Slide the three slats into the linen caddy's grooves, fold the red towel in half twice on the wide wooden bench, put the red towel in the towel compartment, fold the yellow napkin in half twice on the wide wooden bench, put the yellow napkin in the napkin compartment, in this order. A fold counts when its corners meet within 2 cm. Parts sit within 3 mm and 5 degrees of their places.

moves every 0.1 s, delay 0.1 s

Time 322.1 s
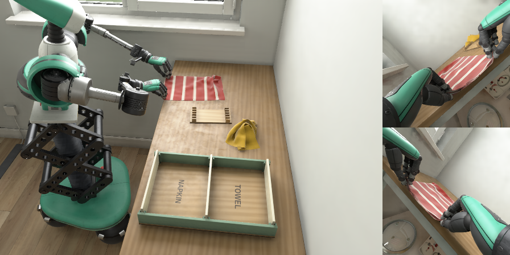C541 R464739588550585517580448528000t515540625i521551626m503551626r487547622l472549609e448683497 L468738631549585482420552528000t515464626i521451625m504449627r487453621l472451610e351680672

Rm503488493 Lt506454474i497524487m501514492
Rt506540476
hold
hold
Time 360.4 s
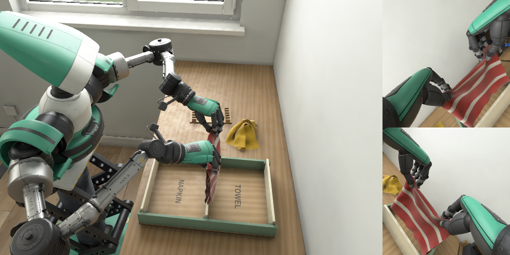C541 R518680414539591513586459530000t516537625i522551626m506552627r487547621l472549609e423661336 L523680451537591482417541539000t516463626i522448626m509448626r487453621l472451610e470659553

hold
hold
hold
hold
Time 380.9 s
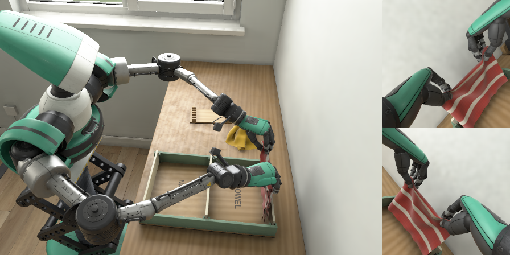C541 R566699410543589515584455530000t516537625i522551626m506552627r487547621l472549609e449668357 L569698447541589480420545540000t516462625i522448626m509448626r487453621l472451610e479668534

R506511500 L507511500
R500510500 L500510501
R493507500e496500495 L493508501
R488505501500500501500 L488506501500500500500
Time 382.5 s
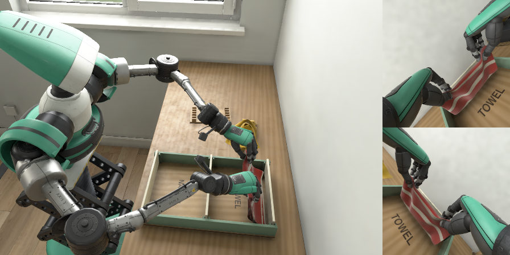C541 R550712411537592513587461531000t516537625i522551626m506552627r487547621l472549609e441673350 L554712448535592483417539541000t516462625i522448626m509448626r487453621l472451610e476673542

R489509502 L489509501501500502500
R489509501499500502500 L489510500501500502500
R489510500499500503500 L490510501501500503500
R490510501e497498497 L490510501501500503500
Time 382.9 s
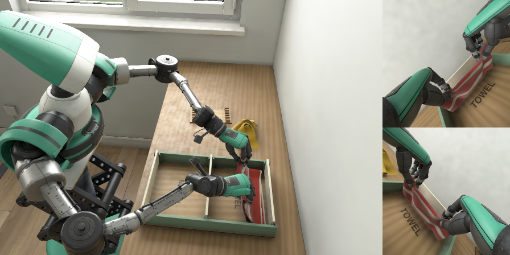C541 R546716412534593512588464531000t516537625i522551626m506552627r487547621l472549609e439675348 L549716448532593484416536541000t516462625i522448626m509448626r487453621l472451610e475675543

R490510501499500503500 L491510501502500502500
R490509501499500503500 L491511501502501502500
R490509502499499503500 L491511502501501503500
R491511501499499503500 L491510502501500503500e499499502
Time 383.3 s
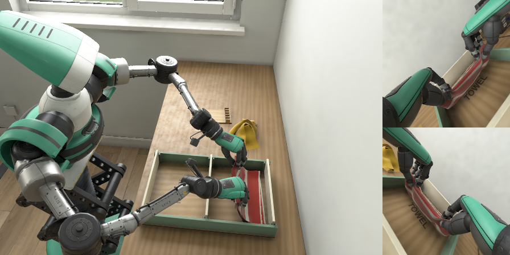C541 R541721412530595511589468532000t516537625i522551626m506552627r487547621l472549609e438674347 L545721449528595486415532542000t516462625i522448626m509448626r487453621l472451610e474676544

R491511501499500503500 L492510501502500503500
R491511500499500503500 L491510501502501503500
R491510500499500503500 L490510501501501503500
R492508501499499503500 L492508501501501502500
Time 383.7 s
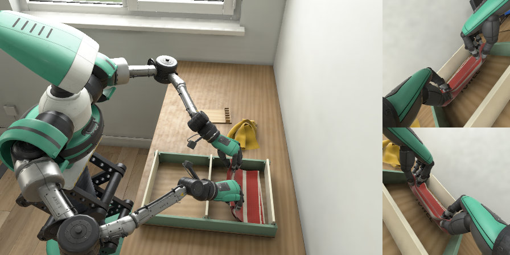C541 R537726412525596509591473532000t516537625i522551626m506552627r487547621l472549609e437675347 L540726449524596488414527544000t516462625i522448626m509448626r487453621l472451610e474676544

R494506501499499502500 L495506500501501502500
R496504500499500502500 L496504500
R498502500 L497502501501500501500
hold
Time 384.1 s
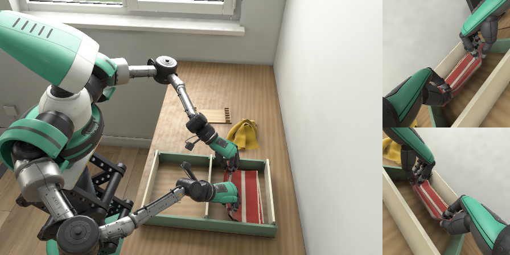C541 R535728413523597508591476533000t516537625i522551626m506552627r487547621l472549609e437676347 L539728450522597489414525545000t516462625i522448626m509448626r487453621l472451610e474677544

hold
hold
R498502500 L499502500
R498504500 L498504500
R498505500 L498504501
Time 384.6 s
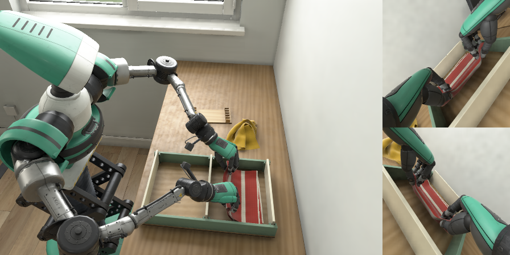C541 R535729413523597508591476533000t516537625i522551626m506552627r487547621l472549609e437676347 L538729450522597489414524545000t516462625i522448626m509448626r487453621l472451610e474677544

R498504500500500501500 L498504501
R497504500 L498504501500500501500
R498504500t505542477m499485492 L497503501t505456474i497526487
Rt503533484i497482492m499490494r500503500l500503500 Lt503465483i497520491m496510494r500497500l500497500
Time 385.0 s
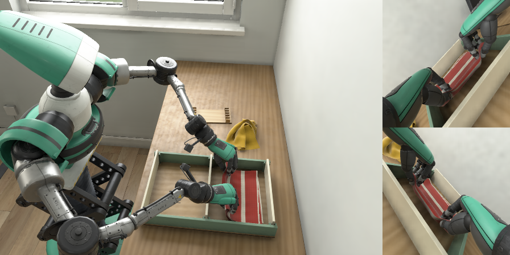C541 R534731413522597508591476533000t516537625i522551626m506552627r487547621l472549609e436677347 L537731450521597489414524545000t516462625i521447626m509448626r487453621l472451610e473678545

Rt501517494i498494497m499497497r500505500l500505500 Lt500482493i499507497m496505496r500495500l500496500
R499498499t499498499i499510500m498507498r500514501l499511500 L499499500t499501498i499495499m497495498r500493499l499490500
Rt499502500i499503499m499502499r500506500l500505500 L499498500t499497499i499500499m498499499r500495500l500495500
R499498500t499495500i500508499m499507500r500508500l500507500 Lt499504499i499495498m498494499r500492501l500493500
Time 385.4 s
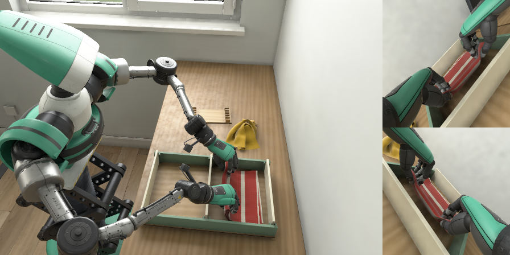C541 R534730412522597508591476533004t515538624i521557625m504556625r487557622l472557609e436677346 L537730450521597489414524544002t515462624i521444626m504445625r487446621l472443610e473678545

R499497501t500497500i500503499m500503500r500502500 L500497500t499503500i500497499m499496500r500495501
Rt500492500i500508500m500508500r500507500l500509500 L500497500t500510499i499490498m500491500r500491500l500492500
R499497500t500498500i500501500m500501500r500502500l500503500 L499497500t500503500i500497500m500497500r500497500l500497500
R499497501t500494500i500505500m500506500r500506500l500507500 L499497500t500507500i500494500m500494500r500492500l500493500
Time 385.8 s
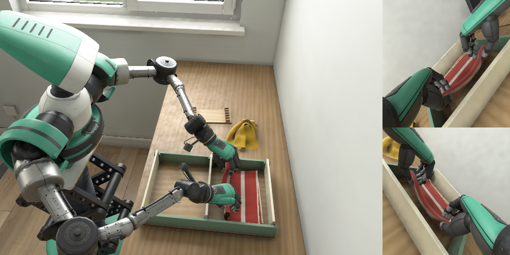C541 R534730413522597508591476533016t515532624i521563625m504562625r487562622l472564609e436676346 L537729450521597489414524545016t515469624i521437624m504438625r487439621l472437610e473677545

R500497501t500498500i500502500m500502500r500502500l500503500 L500497500i500497501r500495500
R500497501t500492500i500508500m500508500r500508500l500508500 L500497500t500509501i500491501m500491501r500490500l501491500
R500497500t500498500i500502500m500502500r500502500l500502500 L500497501t500503500i500497500m500497500r500497500l500497500
R500495500t500493500i500506500m500506500r500507500l500506500 L500495501t500506500i500494500m500494500r500494500l500493500
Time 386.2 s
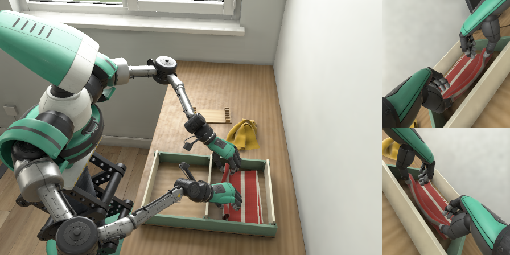C541 R534728413522597508591476533026t515526624i521568625m504568625r487568622l472570609e436676346 L537728450521597489414524545029t515475625i521431625m504431625r487430622l473429610e473677545

R500493500t500498500i500501500m500501500r500502500l500502500 L500493500t500501500i500499500m500499500r500499500l500498499
R500492500500500499500t500493500i500507500m500507500r500507500l500507500 L499492499500500499500t500507500i500494500m500494500r500494500l500493499
R499491500t500498500i500502500m500502500r500501500l500502500 L499492499t500502500i500498500m500498500r500498500l500498500
R498489500500500499500t500493500i500507500m500507500r500506500l501506500 L498490500500500499500t500507500i500493500m500493500r500493500l500493500
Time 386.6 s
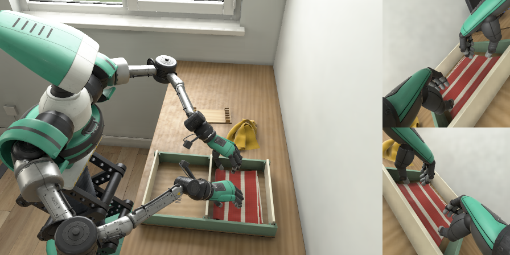C541 R534725413523597508591475533036t515521624i521573625m504573625r487573622l472575610e436675346 L537725450522597489414525545038t515480624i521427625m504427625r487426622l472423609e473676545

R497487500500500499500t500498500i500502500m500501500r500501500l501501500 L496487501499500499500t500502500i500498500m500498500r500498500l500499500e499492504
R495486500501500499500t500493500i500507500m500507500r500507500l500507500 L495486502499500499500t501507500i500493500m500493500r500493500l500494500
R495486500501500499500t500491500i500508500m500508500r500508500l500507500 L495486502t501508500i500493500m500493500r500493500l501496500
R496485500500500499500 L496485500500500499500
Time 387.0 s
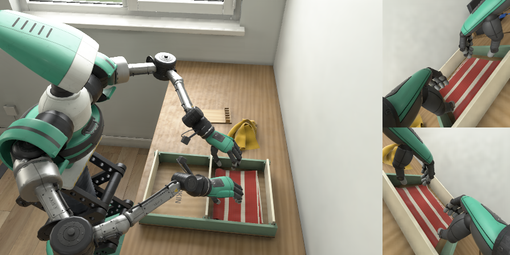C541 R532720413525597509591474533049t514515624i521579625m504579625r487579622l472582610e434673344 L535720450523597488414526544051t515486624i521420625m503420625r487420622l472418609e473673547

R498483501500500499500l500504499 L499483499499500498500t500504500l500496500
R499482500501500499500 L499482500
R498481500501500498500 L498481500
R497481501l500501500 L498481500500500499500
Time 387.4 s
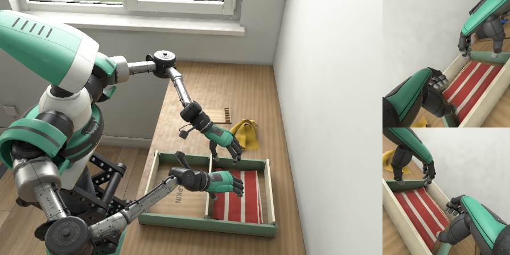C541 R531712413527596510590472533058t514510624i521583625m504583625r487583622l472585609e433671343 L535712450525596487415528544058t515490624i521417625m503417625r487416622l473414609e473671548

R498483501500500499500 L498483500499500499500
R499490501 L499490500
hold
R500499500 L500500500
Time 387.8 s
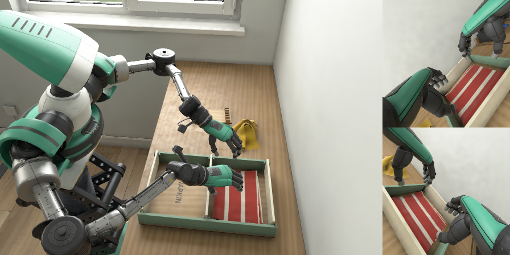C541 R531707413528596510590471533058t514510624i521583625m504583625r487583622l472586609e433670343 L534707450526596486415529544058t515490624i521417625m503417625r487416622l473414609e472670549

Re500496499
hold
hold
hold
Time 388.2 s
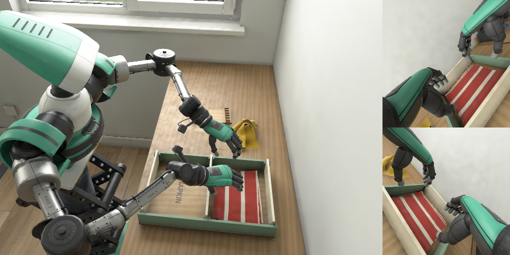C541 R531707413528596510590471533058t514510624i521583625m504583625r487583622l472586609e433669342 L534707450526596486415529544058t515490624i521417625m503417625r487416622l473414609e472670549

R500500500 B500505499
B499513499
B498522498
B497530497
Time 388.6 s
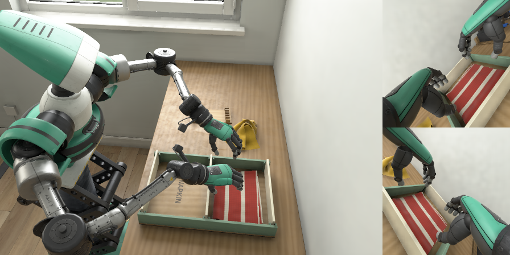C541 R531708417528596510590471532058t514510624i521583625m504583625r487583622l472586609e433669348 L535708454526596487415529544058t515490624i521417625m503417625r487416622l473414609e473670554

B497538495
B497545495
B496550494
B496555494
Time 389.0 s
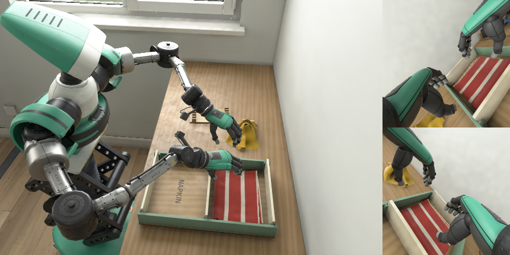C541 R532707437528596509591471531058t514510624i521583625m504583625r487583622l472586609e433669366 L537708474525596486416529546058t515490624i521417625m503417625r487416622l473414609e476670571

B496558494
B495560493
B495560493
B495559493
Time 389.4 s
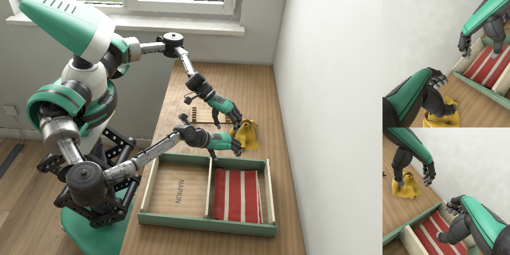C541 R534707460528596509591471529058t514510624i521583625m504583625r487583622l472586609e433669390 L539707497525596485417529547058t515490624i521417625m503417625r487416622l473414609e481670595

B496557494
B496553494
B496547495
B497540496
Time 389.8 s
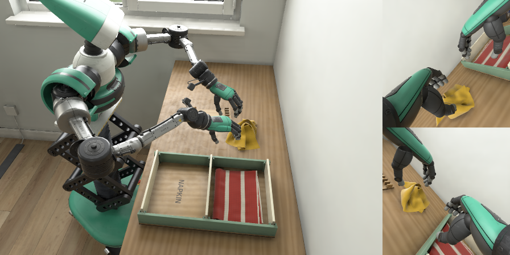C541 R536707478528596508592471528058t514510624i521583625m504583625r487583622l472586609e434669412 L542708515525596485418529548058t515490624i521417625m503417625r487416622l473414609e485670616

B498532497
B498524497
B498515498
B499507499
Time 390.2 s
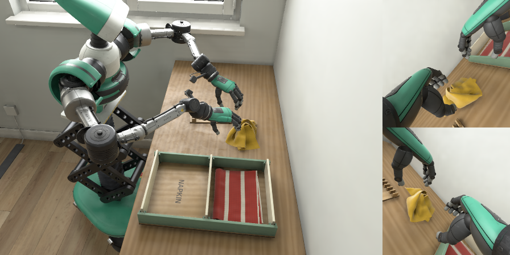C541 R537707488528596508592471527058t514510624i521583625m504583625r487583622l472586609e435669423 L543708524525596484418529549058t515490624i521417625m503417625r487416622l473414609e488670626

hold
hold
hold
hold
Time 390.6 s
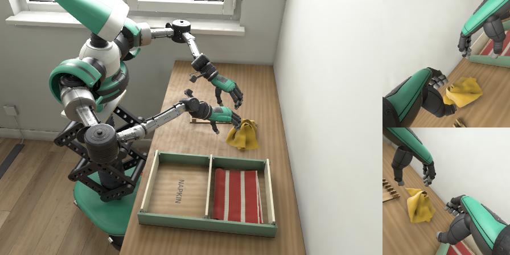C541 R537707487528596508592471527058t514510624i521583625m504583625r487583622l472586609e435669423 L543708524525596485418529549058t515490624i521417625m503417625r487416622l473414609e488670627

hold
hold
hold
R500501501t501501500 L502500501
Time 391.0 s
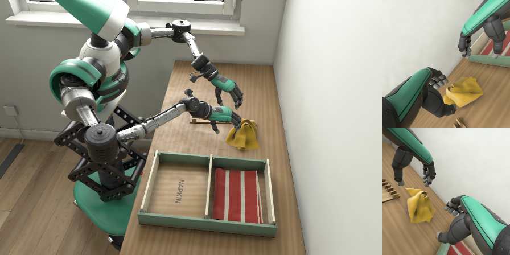C541 R537707488528596508592471527058t514510624i521583625m504583625r487583622l472586609e435669423 L543707524525596485418529549058t515490624i521417625m503417625r487416622l473414609e488670627

R501502503500499501500i500499500r500499500l500499500 L504501504501501501500t500499500i500501500m501501500r500501500l500501500
R502503506499498502500t501505500i500497500m500499500 L507502507501502502500
R502505509499498503500t500502500i500498500m500498500r500498500l500498500 L510502509501503502500m501500500r500502500l500502500
R503507512499498504500t500504500i500498500l500498500 L514503512502504502500t500494500i500502500m500501500
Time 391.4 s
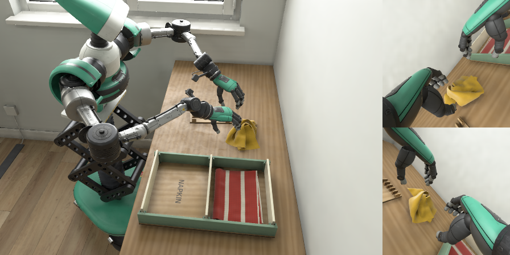C541 R538709491524597508592474529053t515513624i521581625m504582625r487582622l472584609e437669425 L547709527522597486419526553056t515489624i521418625m505417625r487418622l473416609e487669628

R504508513499497504500t500508499i500495500m500497499r500498500l500498500 L516504514502504503500t500498500i500502500m500502500r500502500
R504507514498497504500t500502500i500499500m500499500 L516505515502504503500t500495500i500503500l500501500
R504508513498497505500t500505500i500496500m500498500r500498500l500498500 L517504515502504503500t500499500m500502500r500502500l500502500
R504509512498497504500t500497500i500501500 L517505515503504503500t500497500
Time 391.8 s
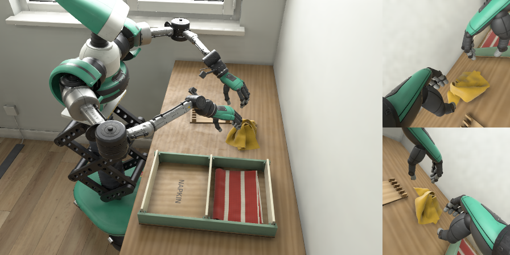C541 R539713496518598506592481533047t515517624i521578625m504580625r487580622l472582609e443669429 L553710533517598487421521558050t515485624i521420625m504419625r487419622l473417609e486669629

R503510512499498504500t500499500i500499500m500498500r500498500l500498500 L517506514503505503500t500493499i500504500m500502500r500502500l500502500
R503511511499498504500 L516508511503505503500t500499500i500501500m500501500
R505511511499498504500m500498500l500499500 L516510510502505503500t500495500i500503500m500502500r500502500l500502500
R505511510499499503500t500504500i500498500m500499500 L515514508502505503500t500503500i500499500r500501500l500501500
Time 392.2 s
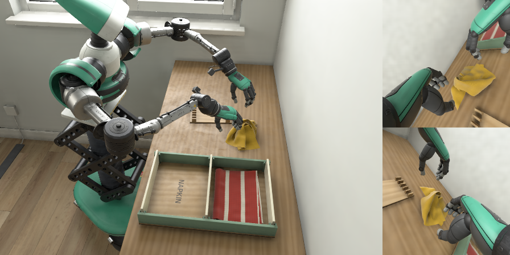C541 R541717500512599505592487537047t515516624i521578625m504578625r487579622l472581609e448670434 L560714538511599490425515564044t515481624i521423625m504421625r487421622l473419609e487669628

R504512509499499503500t500501500i500499500m500499500r500499500l500499500 L514517505503505503500i500501500m500502500r500501500l500501500
R504513508498499503500t500504500i500498500m500499500 L512518503503504503500e505502488
R504513507498499503500t500499500i500500501m501500500r500499500l500499500 L511518502503504502500t500501500i501500500m499500500r500501500l500501500
R504512506499500502500i500500501m500499500 L510516501503504502500i500501500m500501500
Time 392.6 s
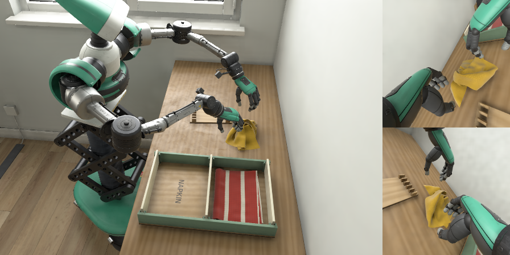C541 R543723504507600503592492538043t515519624i521576625m504577625r487578622l472580609e452672438 L565722540506600494429509570045t515483624i521423625m504423625r487422622l473420609e489670623

R504511506500500502500i500501500 L507515500502504502500m500501500
R503507504i500500499 L506509501501502501500
R502504503499499501500 L504505501501501500500
hold
